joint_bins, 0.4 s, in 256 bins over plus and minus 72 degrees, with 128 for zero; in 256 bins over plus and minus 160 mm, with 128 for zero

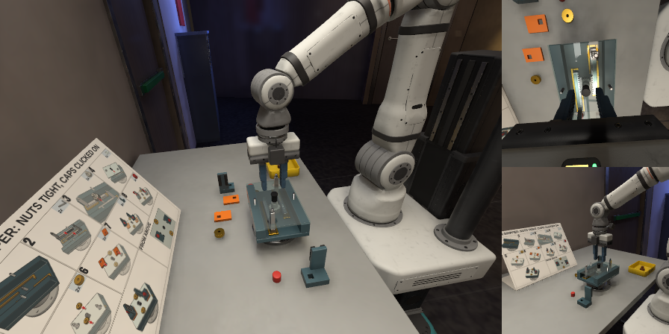R joints -8 -7 129 0 58 -83, 379 43 143, 0 0 -100, -100 0 0, 35. Torso joints 380. Base. Camera 481 508 474, -9 -86 -51, -99 14 -6

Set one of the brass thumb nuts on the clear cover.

152 131 122 128 131 104 90 128 128 128 128
